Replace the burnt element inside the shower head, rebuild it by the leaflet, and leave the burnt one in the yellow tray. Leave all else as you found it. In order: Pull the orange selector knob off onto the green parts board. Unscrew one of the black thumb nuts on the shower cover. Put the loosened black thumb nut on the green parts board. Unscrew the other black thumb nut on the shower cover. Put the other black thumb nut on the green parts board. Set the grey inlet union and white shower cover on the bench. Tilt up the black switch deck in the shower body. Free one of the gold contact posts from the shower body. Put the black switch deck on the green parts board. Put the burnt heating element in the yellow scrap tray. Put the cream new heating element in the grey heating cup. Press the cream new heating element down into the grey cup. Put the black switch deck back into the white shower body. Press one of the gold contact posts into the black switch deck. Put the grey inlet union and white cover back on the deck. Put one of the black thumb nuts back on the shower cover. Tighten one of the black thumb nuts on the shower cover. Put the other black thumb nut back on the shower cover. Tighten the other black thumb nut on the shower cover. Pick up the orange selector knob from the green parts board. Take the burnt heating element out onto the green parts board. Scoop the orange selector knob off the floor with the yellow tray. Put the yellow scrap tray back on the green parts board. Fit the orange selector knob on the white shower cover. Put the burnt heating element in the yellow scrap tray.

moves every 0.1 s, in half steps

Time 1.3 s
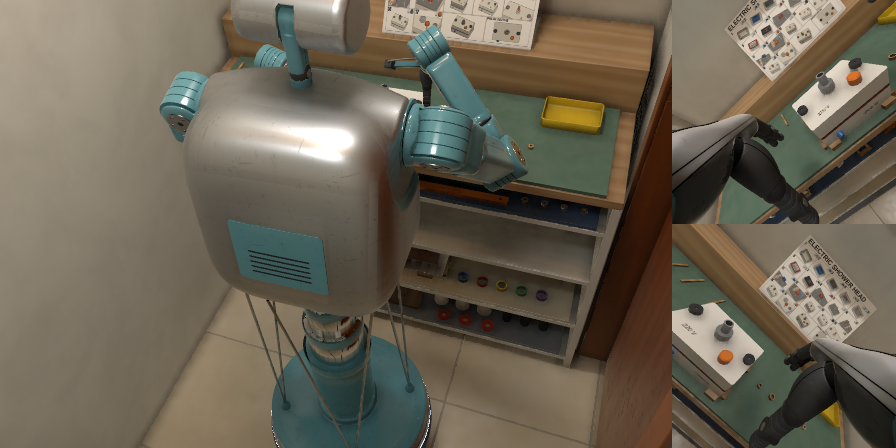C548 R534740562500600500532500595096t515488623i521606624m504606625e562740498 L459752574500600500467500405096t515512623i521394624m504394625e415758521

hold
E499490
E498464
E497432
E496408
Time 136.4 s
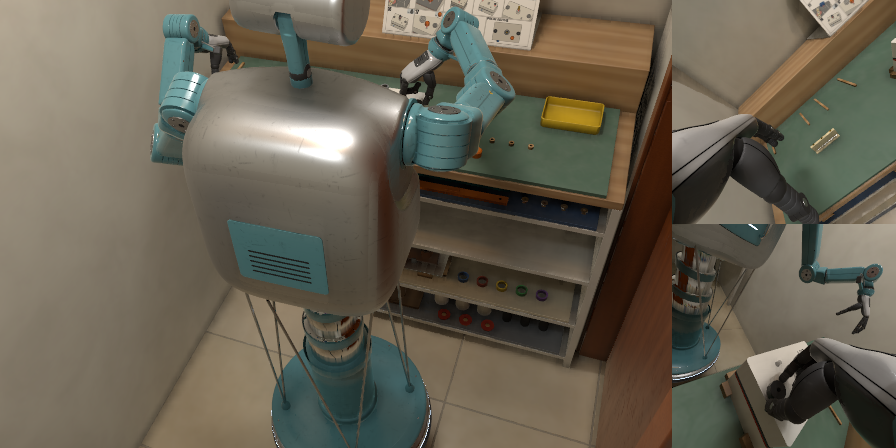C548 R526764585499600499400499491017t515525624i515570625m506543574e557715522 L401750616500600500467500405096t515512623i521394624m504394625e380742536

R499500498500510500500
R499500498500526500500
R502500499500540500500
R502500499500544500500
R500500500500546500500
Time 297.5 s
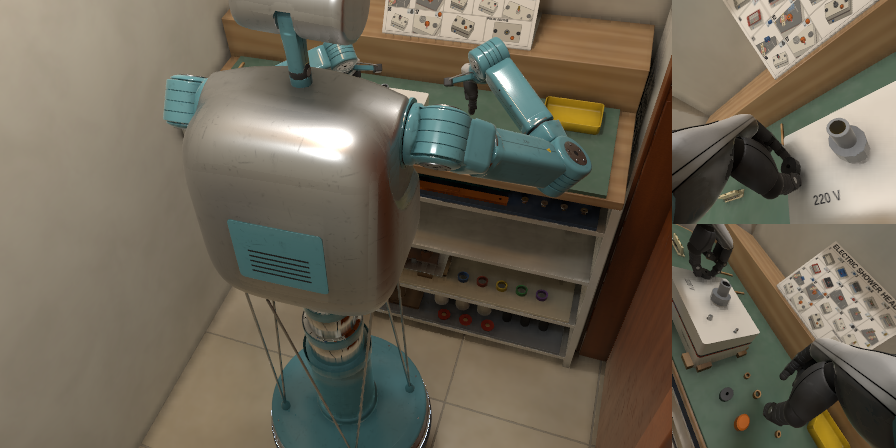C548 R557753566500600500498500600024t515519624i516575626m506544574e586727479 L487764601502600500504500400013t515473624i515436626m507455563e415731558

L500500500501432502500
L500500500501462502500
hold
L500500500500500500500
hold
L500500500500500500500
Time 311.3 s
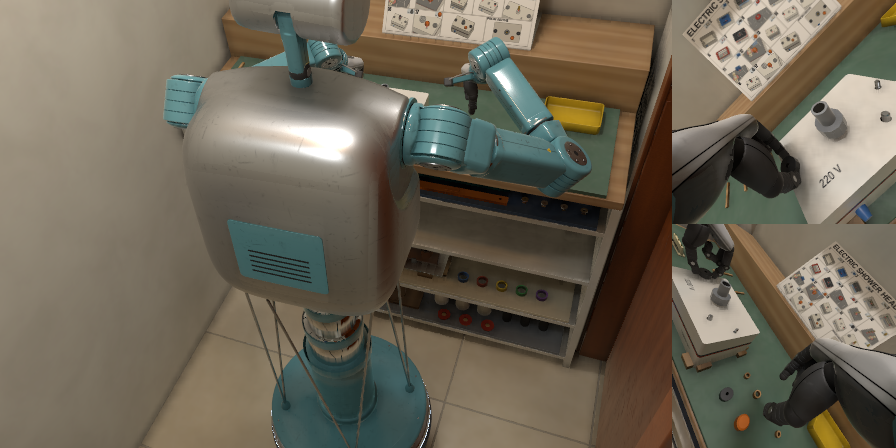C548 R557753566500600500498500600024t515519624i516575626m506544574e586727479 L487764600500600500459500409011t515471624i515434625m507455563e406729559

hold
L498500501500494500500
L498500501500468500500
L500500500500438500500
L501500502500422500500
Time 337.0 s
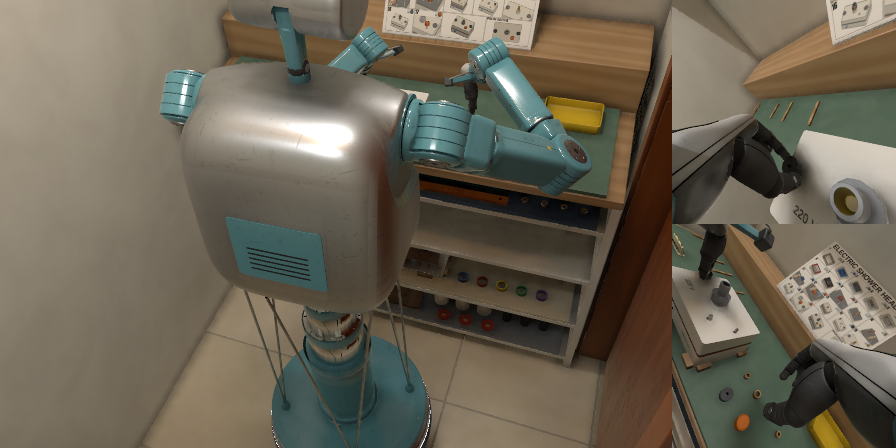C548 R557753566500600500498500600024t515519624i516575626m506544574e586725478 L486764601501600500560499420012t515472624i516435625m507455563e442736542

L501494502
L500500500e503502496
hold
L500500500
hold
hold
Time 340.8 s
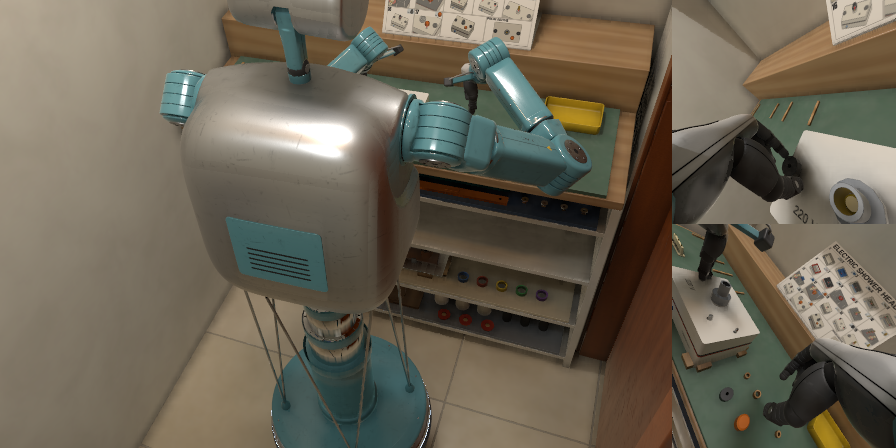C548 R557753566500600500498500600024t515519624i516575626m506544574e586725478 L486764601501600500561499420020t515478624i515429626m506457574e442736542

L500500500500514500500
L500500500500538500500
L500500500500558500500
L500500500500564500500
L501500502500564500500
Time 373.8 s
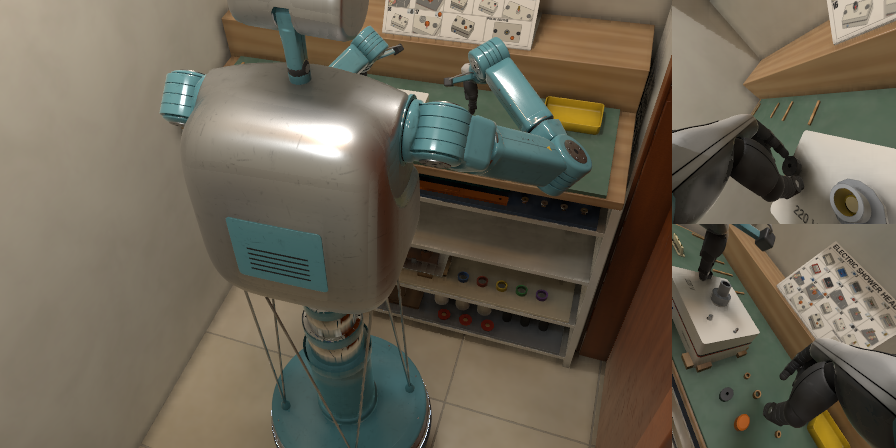C548 R557753566500600500498500600024t515519624i516575626m506544574e586725478 L486764600501600500561499421020t516478624i515429625m506457573e443737541

hold
Lm500500501
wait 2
L500500500500508500500
L500500500500516500500e479504508
L500500500500524500500e466504516
L498500501500530500500e457502520
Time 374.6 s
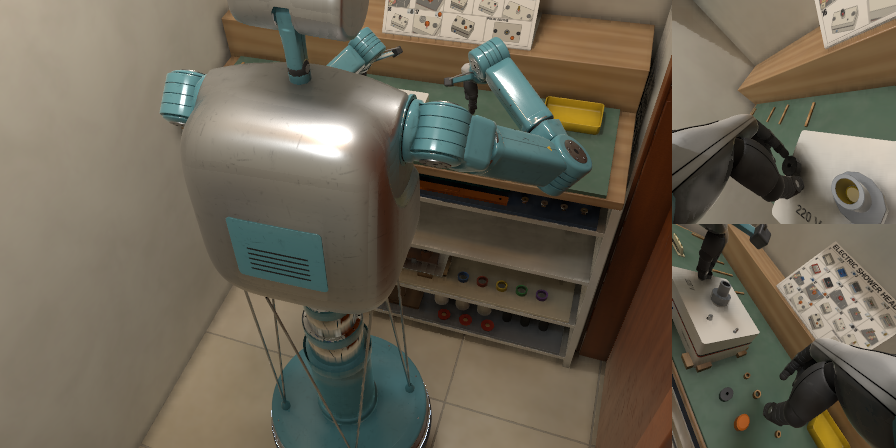C548 R557753566500600500498500600024t515519624i516575626m506544574e586725478 L487763600501600500553499415020t516478624i515429625m507457574e440737542

L498502501500534500500e454504519
L498500501500534500500
L498500501500534500500
L500498500500534500500
L502500499500534500500
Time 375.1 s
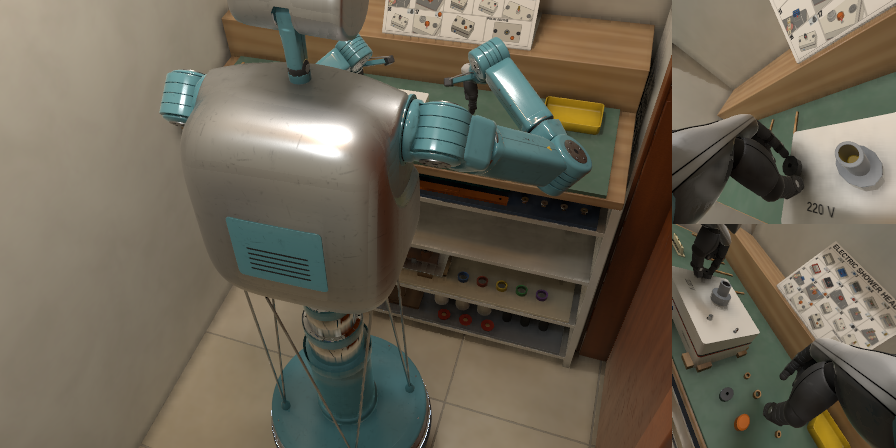C548 R557753566500600500498500600024t515519624i516575626m506544574e586725478 L486764601500600500524500403020t516478624i515429625m507457574e430739545

L502500499499534498500
L502500499499534498500e465500510
L500500500500534500500
L498500501500534500500
L500500500500534500500
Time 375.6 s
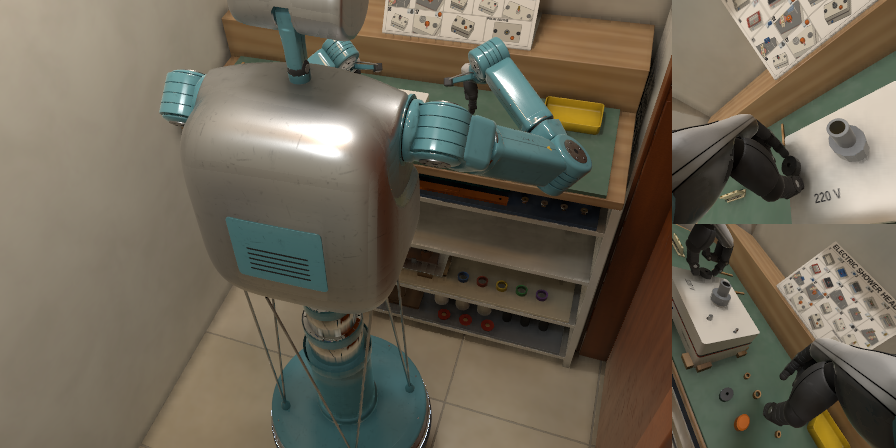C548 R557753566500600500498500600024t515519624i516575626m506544574e586725478 L487764600501600500494500400020t516478624i515429625m507457574e421739547

L500500500500534500500
L500500500500534500500e475504499
L500500500500534500500
L499500498499534498500
L500500500499534498500
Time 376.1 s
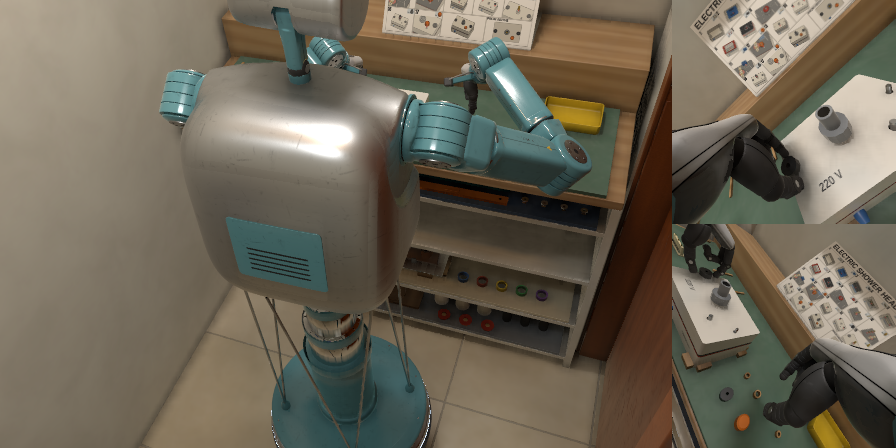C548 R557753566500600500498500600024t515519624i516575626m506544574e586725478 L487764600500600500464500407020t516478624i515429625m507457574e415739548

L500500500500534500500
L500500500500536500500
L500500500500536500500
L498500501500534500500
L498500501500534500500
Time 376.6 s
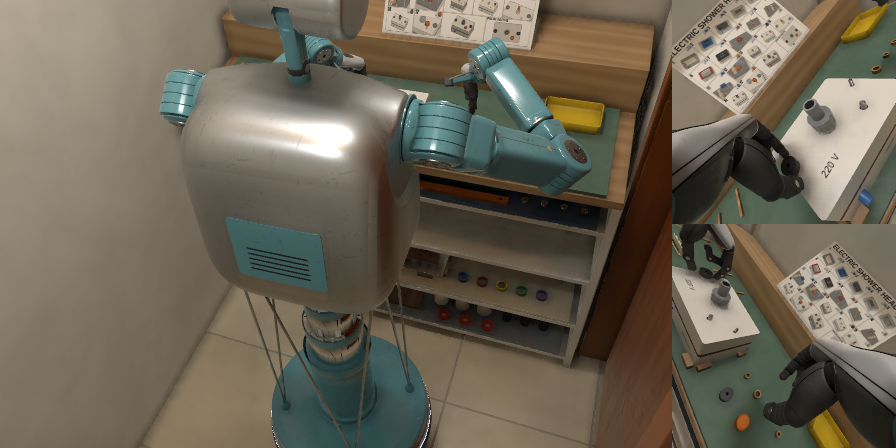C548 R557753566500600500498500600024t515519624i516575626m506544574e586725478 L487764600500600500436500423020t516478624i515429625m507457574e409737550

L498500501500534500500
L500500500499534498500
L500500500499534498500
L500500500500534500500
L500500500500534500500
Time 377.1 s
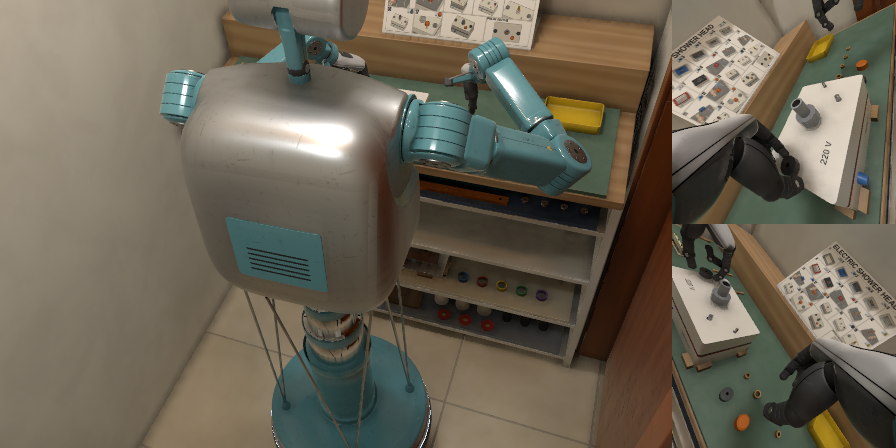C548 R557753566500600500498500600024t515519624i516575626m506544574e586725478 L487764600500600500416500446020t516478624i515429625m507457574e406734553

L500500500500534500500
L498500501500534500500
L500500500500534500500
L500500500500534500500
L502500499500532500500
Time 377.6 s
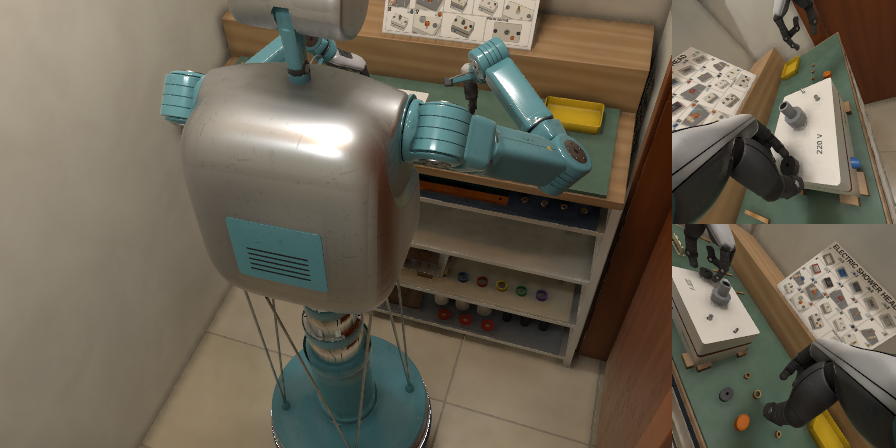C548 R557753566500600500498500600024t515519624i516575626m506544574e586725478 L487764600500600500403500474020t516478624i515429625m507457574e406730556

L502500499500528500500
L502502499500522500500
hold
hold
L500500500500500500500
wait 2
Lt500495500i500505500
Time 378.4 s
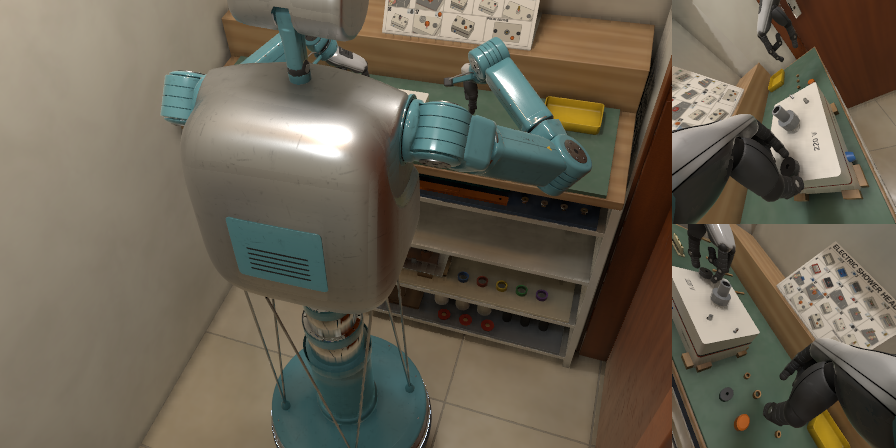C548 R557753566500600500498500600024t515519624i516575626m506544574e586725478 L487764600500600500401500490020t516478624i515429625m507457574e407729557

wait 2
Lt500496500i500505500
Lt499500500i500501500
Lt500496499i501504499
Lt500492498i501508498m500500497
Lt500490497i501510497
Lm500500497
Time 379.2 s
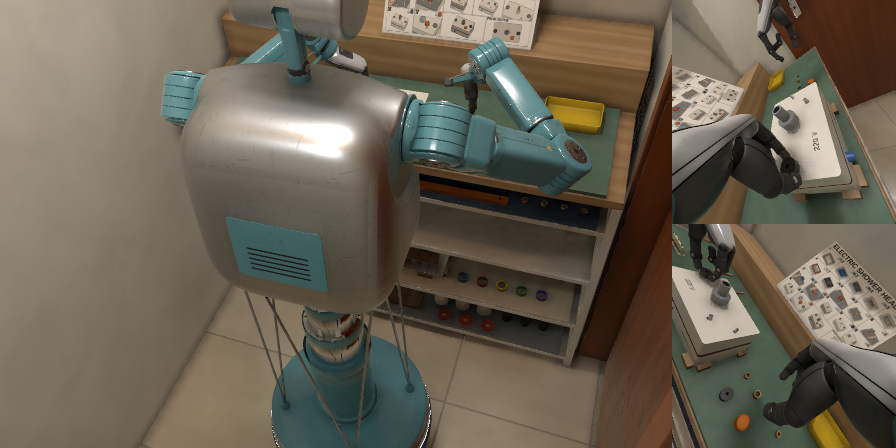C548 R557753566500600500498500600024t515519624i516575626m506544574e586725478 L487764600500600500401500489011t515472624i516435625m507457571e407729557

Lt501490497i501510497m500500497
Lt501490498m500500497
Lm500500497
Lm500500497
hold
Lm500500497
hold
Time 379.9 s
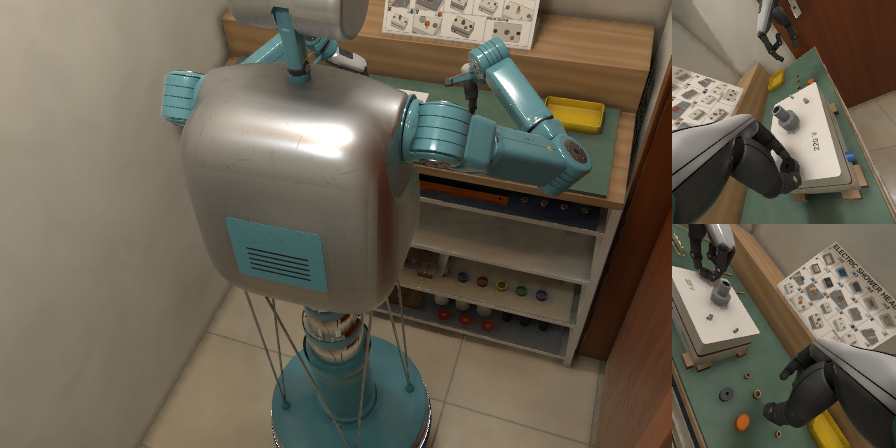C548 R557753566500600500498500600024t515519624i516575626m506544574e586725478 L487764600500600500401500489011t515472624i515435625m507457565e407729557

hold
Lm500499498
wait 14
L498500501500494500500
L498500501500480500500
L500498500500470500500
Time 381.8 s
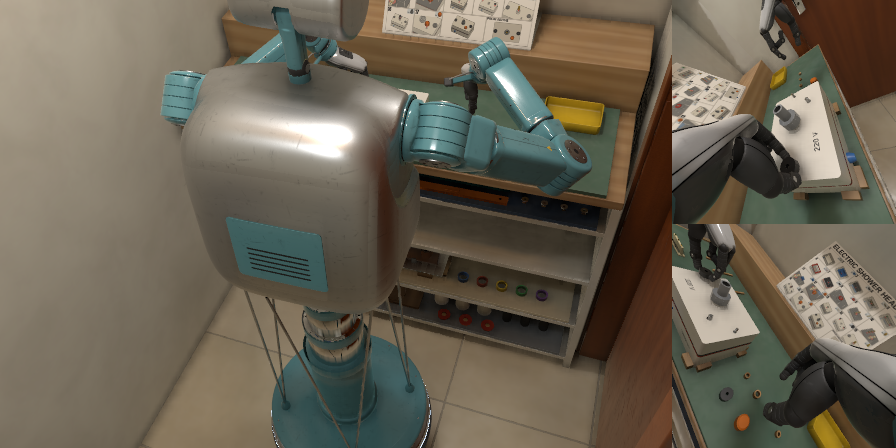C548 R557753566500600500498500600024t515519624i516575626m506544574e586725478 L487764600500600500401500484012t515472624i515434625m507456563e407729557

L500498500500468500500
L500500500500468500500
L498500501500468500500
L500500500500468500500
L500500500500468500500
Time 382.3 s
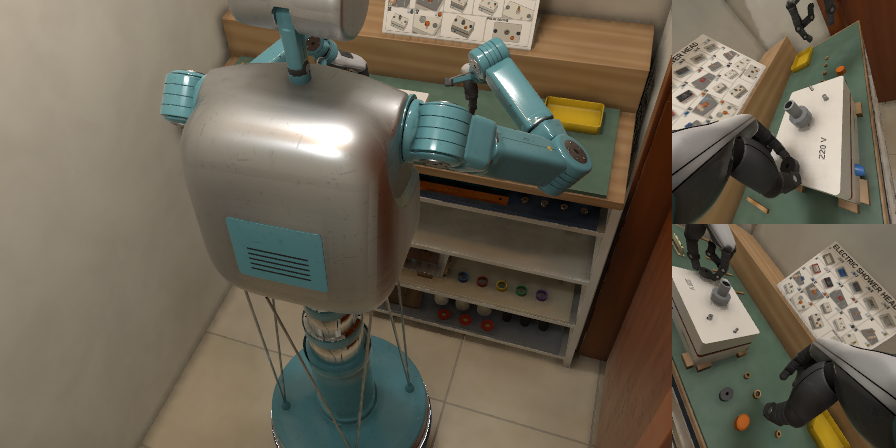C548 R557753566500600500498500600024t515519624i516575626m506544574e586725478 L487764600500600500410500456011t515471624i515434625m507456563e405733554

L500500500500468500500
L500500500500468500500
L499500498500468500500
L500500500500468500500
L500500500500468500500
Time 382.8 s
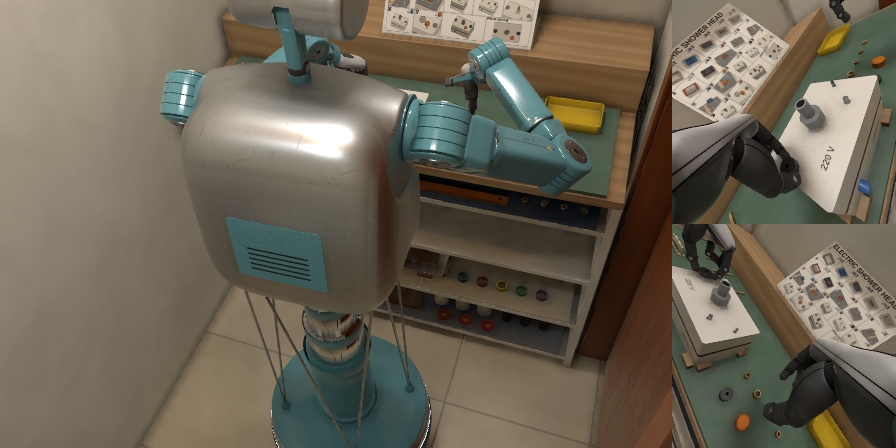C548 R557753566500600500498500600024t515519624i516575626m506544574e586725478 L487764600500600500426500432011t515471624i515434625m507456563e407736551

L500500500500468500500
L499500498501468502500
L499500498501468502500
L500500500500468500500
L500500500500468500500
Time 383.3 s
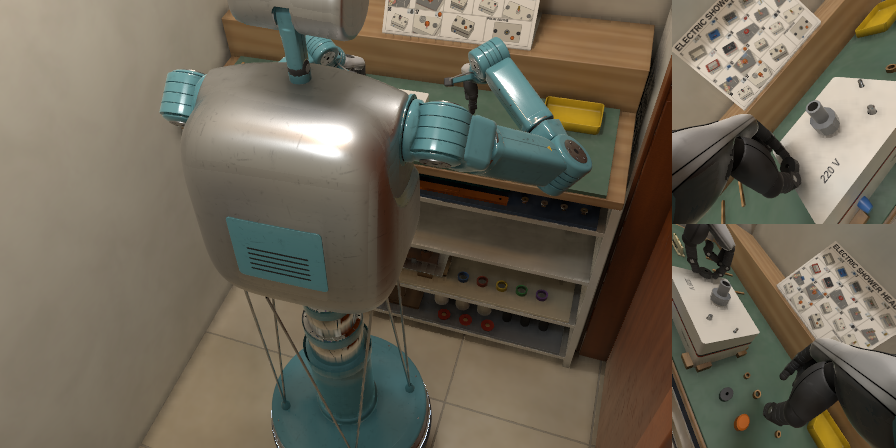C548 R557753566500600500498500600024t515519624i516575626m506544574e586725478 L487764600500600500449500414011t515471624i515434625m507456563e412738549

L500500500500474500500
hold
hold
hold
L500500500500486500500
